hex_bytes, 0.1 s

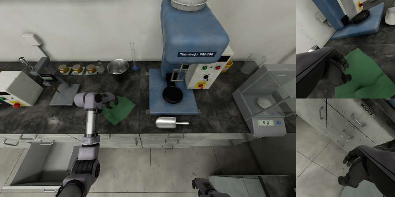R 270 812 -98, 0 90 -43, 0 43 90, 41, tips 15 19 124, 23 75 125, 5 75 125, -11 40 66, -27 38 59. L -236 683 379, 3 100 0, -64 2 -77, 20, tips 15 -30 124, 22 -65 125, 5 -65 125, -11 -40 66, -27 -38 60. Base. Head 0 57. Camera 1570, 0 84 54, 100 0 0

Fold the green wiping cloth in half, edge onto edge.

80080080080080080090D8008008008008008008008008008008008008008008007FA80F895800800800C8C800800800800800800800800800800800800800800800800800800800800
